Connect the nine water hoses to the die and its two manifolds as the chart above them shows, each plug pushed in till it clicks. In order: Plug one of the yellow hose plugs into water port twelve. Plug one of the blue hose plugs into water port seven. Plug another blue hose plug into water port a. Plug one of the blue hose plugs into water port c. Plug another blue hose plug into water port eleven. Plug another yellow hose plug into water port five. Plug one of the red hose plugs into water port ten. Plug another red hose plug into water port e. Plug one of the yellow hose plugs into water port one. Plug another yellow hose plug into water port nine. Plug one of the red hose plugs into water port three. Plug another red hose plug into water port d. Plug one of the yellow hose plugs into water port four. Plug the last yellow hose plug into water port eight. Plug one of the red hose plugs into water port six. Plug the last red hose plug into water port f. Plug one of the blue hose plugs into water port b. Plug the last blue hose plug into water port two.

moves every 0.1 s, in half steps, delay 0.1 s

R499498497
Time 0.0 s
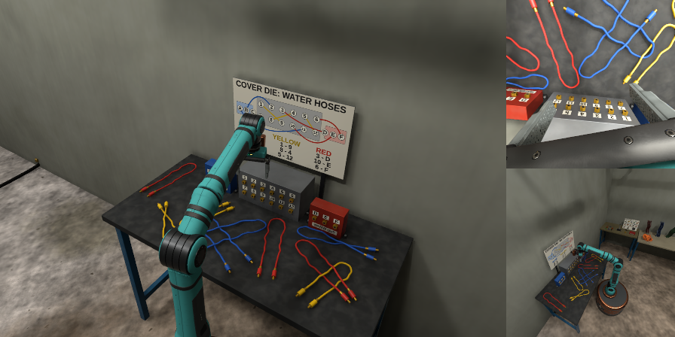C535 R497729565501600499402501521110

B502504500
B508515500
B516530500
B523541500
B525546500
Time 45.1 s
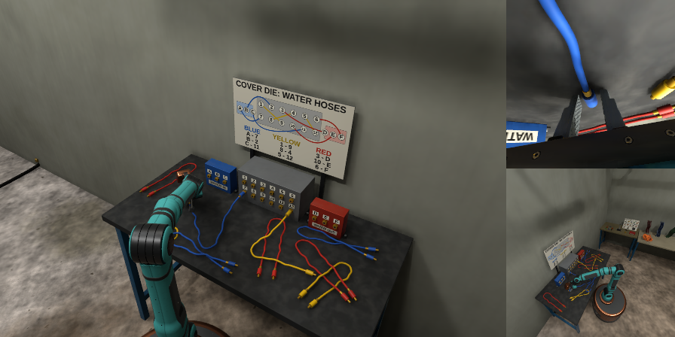C535 R416802613478582552409501459019

hold
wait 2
R499478497
R500460500502502501500
R506438509502514501500
R516432519500530500500
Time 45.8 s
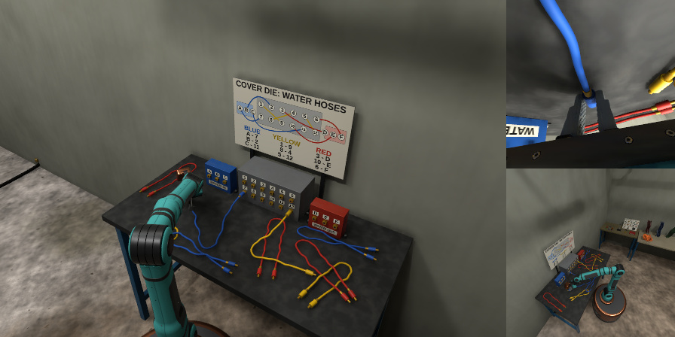C535 R416799613478582553409501460016

R525440531500546500500
R532454539500556500500
R534462545500562500500
R538464548501564498500
R538458548501564498500
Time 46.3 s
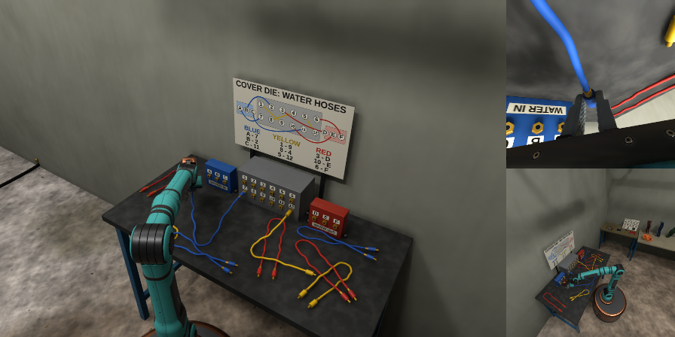C535 R423787622500583556400500499016

R539456546501564498500
R535452544501562498500
R535452541501560498500
R532470539501554498500
R527492535501546498500
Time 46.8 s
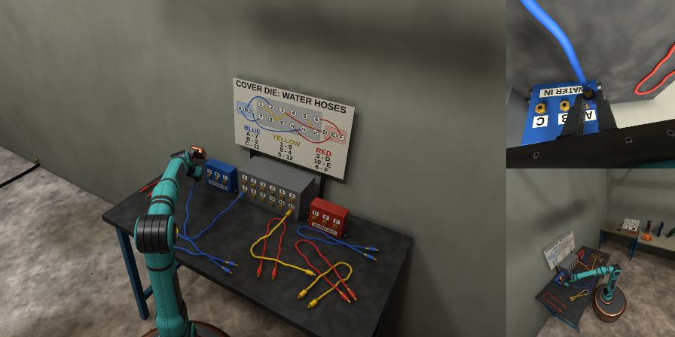C535 R430779630522582552408501539016

R521524529501530498500
R517542521
R510544514500506500500
R509534508
R505522503
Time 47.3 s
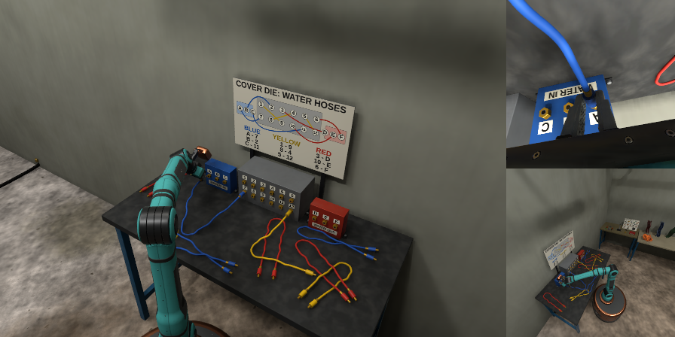C535 R434785636532582548416501554016

hold
hold
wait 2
R502496501
R504496505
R506496509
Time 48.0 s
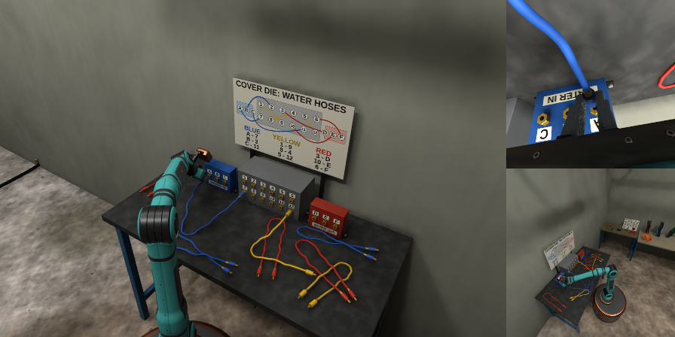C535 R434787636532582547416501554016

R508498510
R508498510
R508498510
R508496510
R508496510
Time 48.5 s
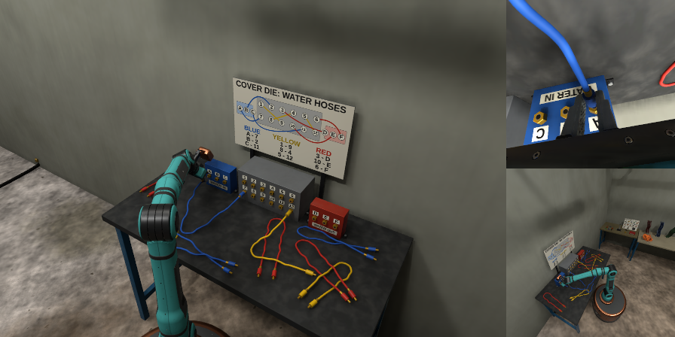C535 R436787639532582547416501554016

R508498510
R509498511
R509498511
R511498512
R511498515
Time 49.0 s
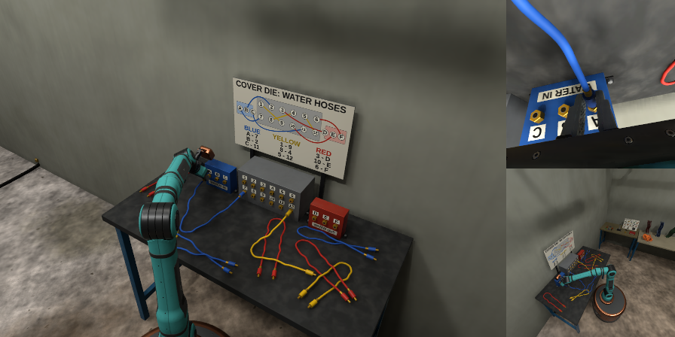C535 R437787641531583547416501554016

hold
hold
R503498502
R499498497503500499519
hold
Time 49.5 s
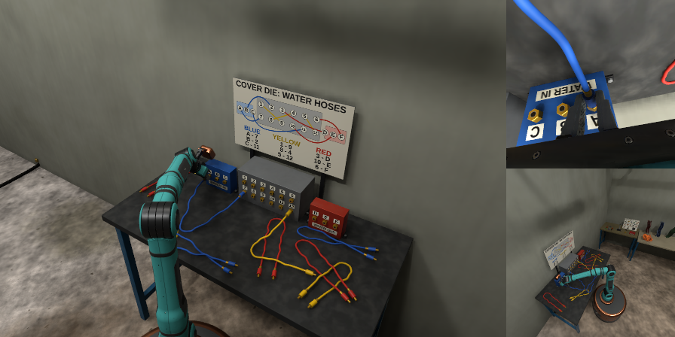C535 R438787642531583547416501554018

hold
hold
R499492494
R495478487
R492460473501502498500
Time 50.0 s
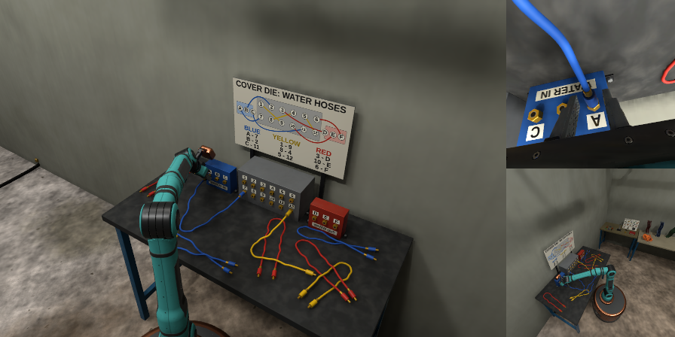C535 R438787642531582547416501554035

R499450438501514498500
R509452402500528500500
R526470367500544500500
R538488346500554500500
R543502338500560500500
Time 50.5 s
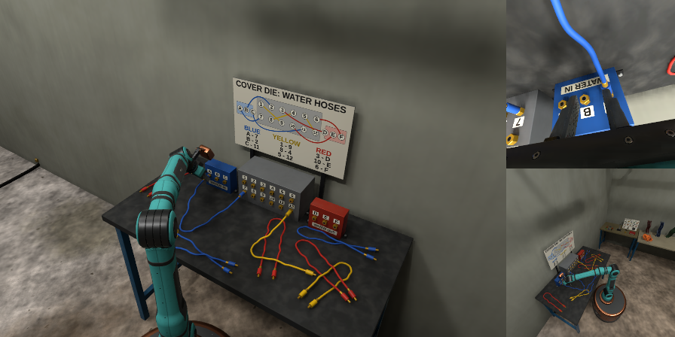C535 R438779627538582543424501565035

R544506334498562499500
R545508332497564501500
R545510329497564501500
R545510329497562501500
R543508328498562499500
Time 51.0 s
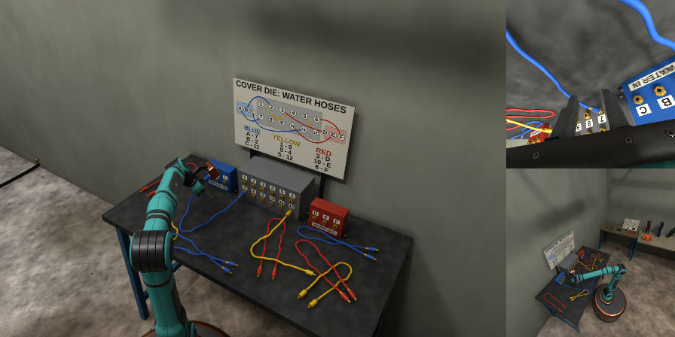C535 R447780592552582523459500591035

R543506328498562499500
R540506329498562499500
R540506329497562501500
R539504330497562501500
R539502330497562501500
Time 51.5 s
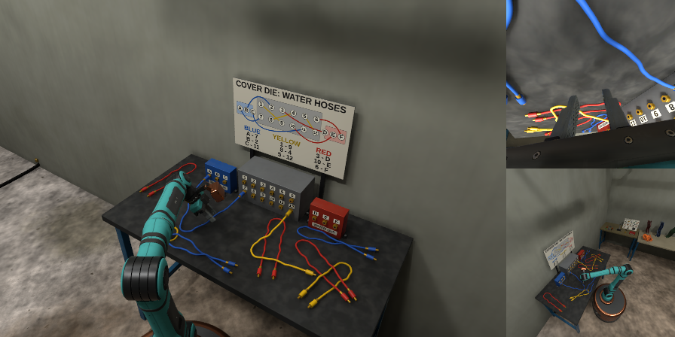C535 R456782556557582499503500600035

R538500332497562501500
R537500334497562501500
R533502338497560501500
R529510355498554499500
R524522381498544499500
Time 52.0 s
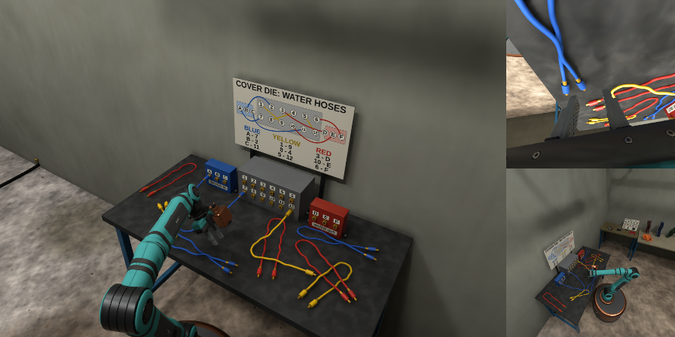C535 R465783517549583472549500587035

R516534424498530499500
R508540460
R503530485
R501516496
hold
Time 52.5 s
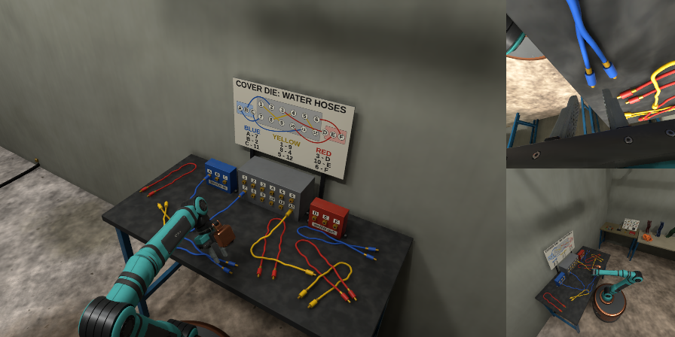C535 R467790504544582464563501577035

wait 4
R500500500
hold
hold
R508512496497502498496
R515524489493504493500
R521538483491506492500
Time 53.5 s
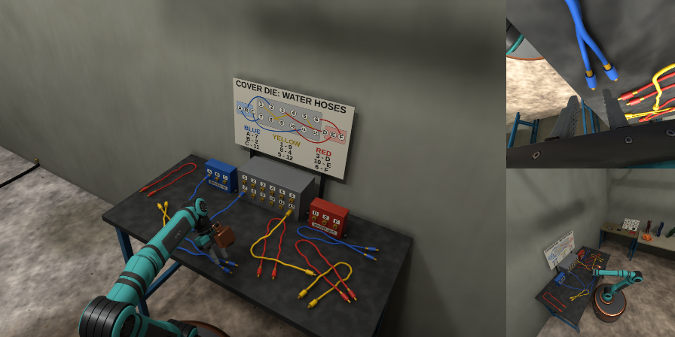C535 R468790504544582463563501577032

R521542483491506489500
R516540487
R510538492496502495500
R503532495
R499526497
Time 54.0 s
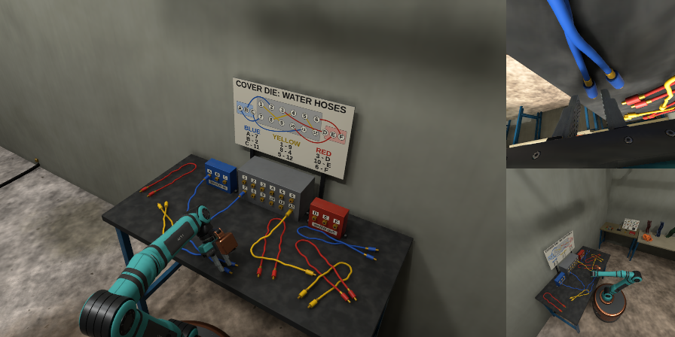C535 R472799501547577457566501575031

R498516499
R500506500
hold
R500498500500500500468
hold
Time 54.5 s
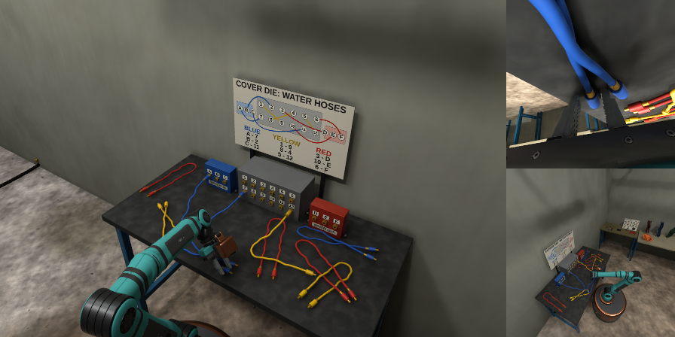C535 R472802501547577457566501575031

hold
hold
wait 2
R500480500
R499458502
R499422512499492497500
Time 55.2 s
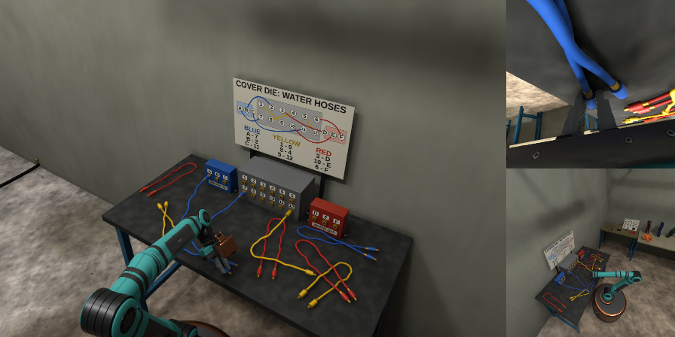C535 R472802501547577457566501575016

R500396524496482495500
R502376540496468492500
R501366552492460490500
R500362560494454488500
R499362565494452488500
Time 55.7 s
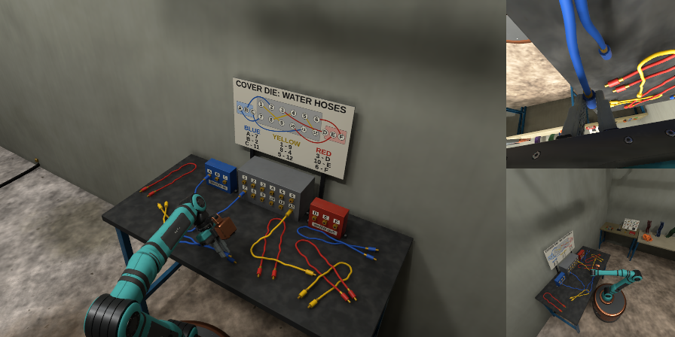C535 R472781507556574463554501584016

R501362566495452487500
R501360566495452487500
R498360567497452486500
R495360567497452486500
R495360567500454486500
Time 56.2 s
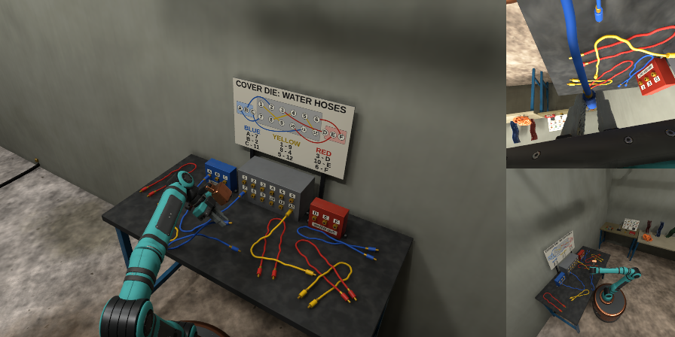C535 R472748523573566485519501598016

R498358567500454486500
R498358567503454485500
R496358565503452485500
R495356567503452485500
R497354568505452486500
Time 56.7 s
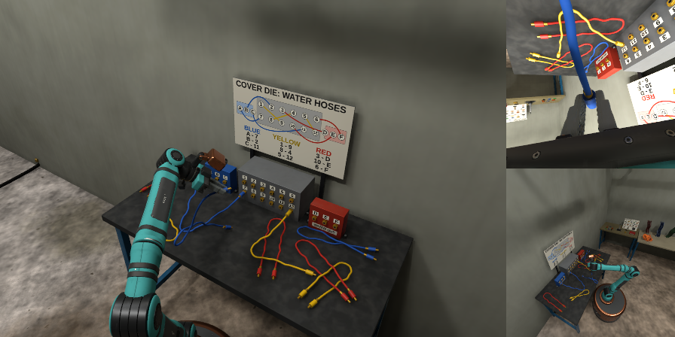C535 R471722536580560509489501599016

R497356568506452485500
R496356565507452486500
R495356564507454486500
R492358565509454487500
R492358568509452487500
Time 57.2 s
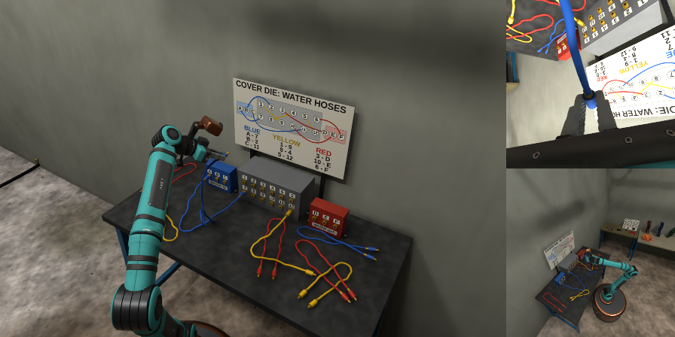C535 R470691550577551537456501590016

R493358566511452488500
R493360563511454488500
R494368559511458491500
R494386552510462492500
R494402544510468492500
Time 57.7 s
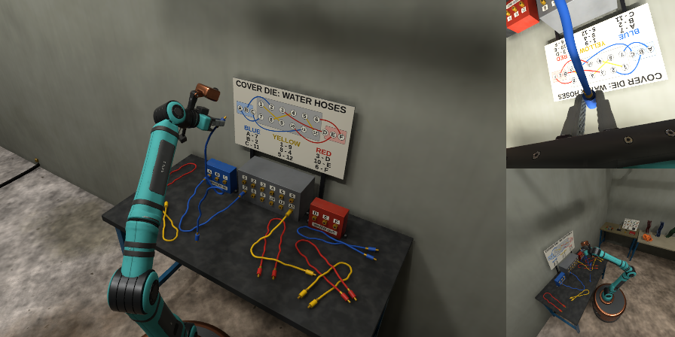C535 R469662564564543564429501570016

R494420537509474494500
R495432528508478496500
R496456519
R498476506
R498492499501496498500
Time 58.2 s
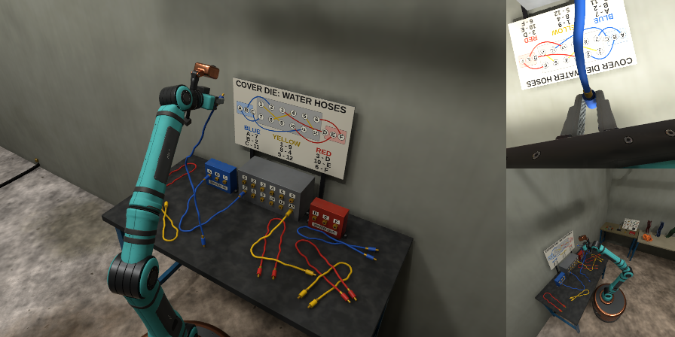C535 R468646572552537577417500556016

hold
hold
hold
hold
hold
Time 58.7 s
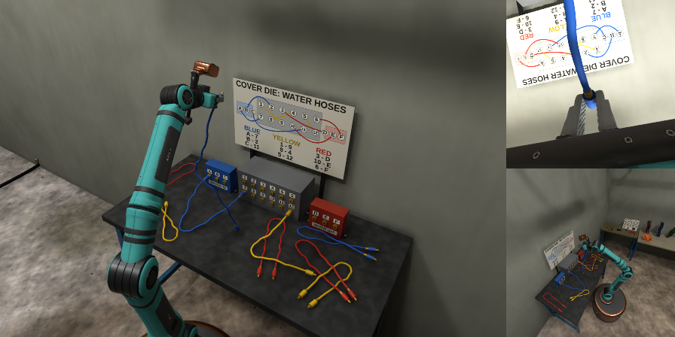C535 R468645573551536578416501554016

hold
hold
hold
hold
hold
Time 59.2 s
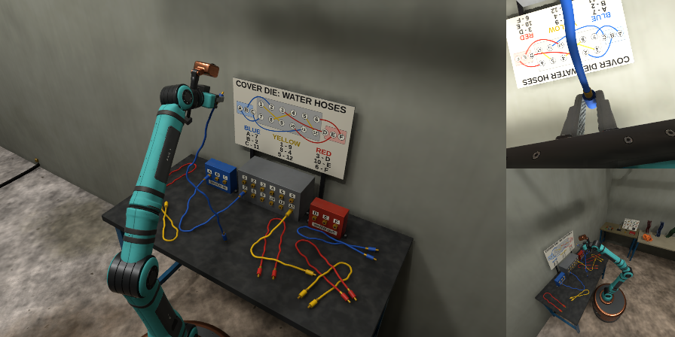C535 R468645573551536578416501554016

hold
hold
hold
hold
hold
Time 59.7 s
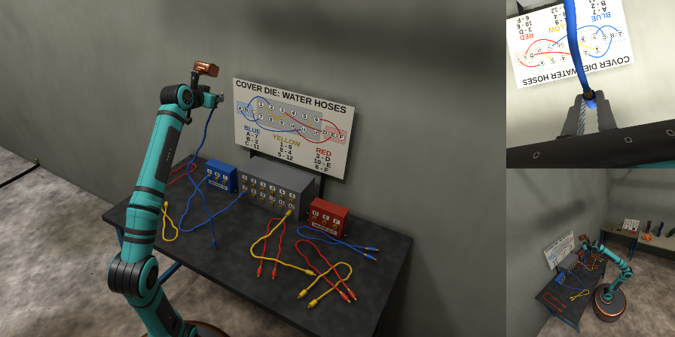C535 R468645573551536578416501554016

hold
hold
hold
hold
hold
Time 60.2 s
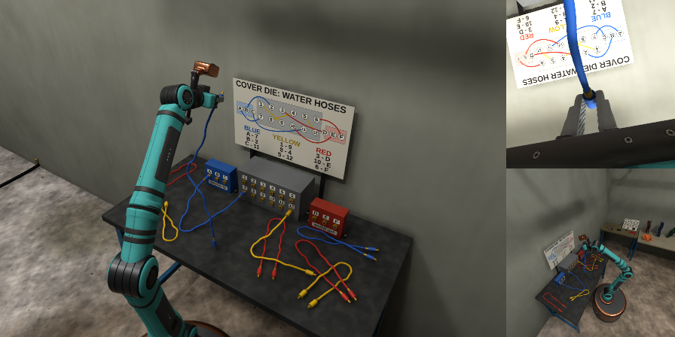C535 R468645573551536578416501554016

R497528508495500504500
R495560518490500508500
R493596532483500510500
R491616538479500512500
R488628543478500514500
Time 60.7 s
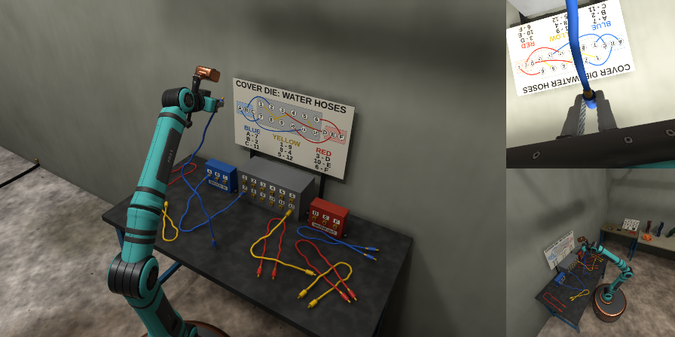C535 R467656577549543576416501554016

R487636544477500516500
R487638544478500514500
R487638544478500514500
R485638543479500512500
R482638544482500512500
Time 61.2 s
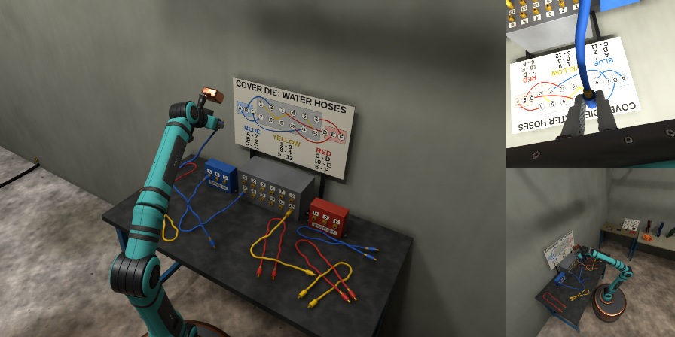C535 R465683586545557568416501554016

R482636544486500510500
R481636545487500508500
R483636546487500508500
R483636546487500508500
R483636549487500508500
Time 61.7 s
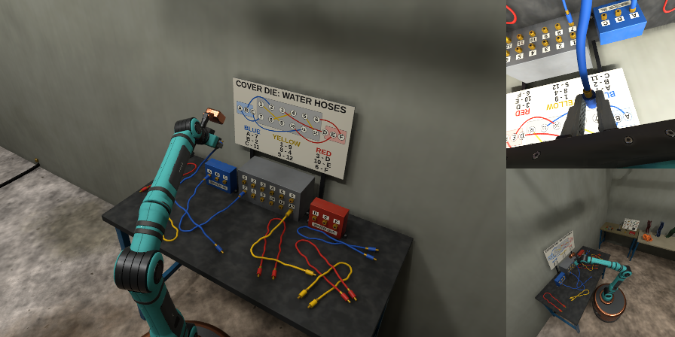C535 R461713596541568561416501555016

R485634550487500508500
R486634549487498508500
R484634547487498508500
R484634547487500508500
R483634549489500509500
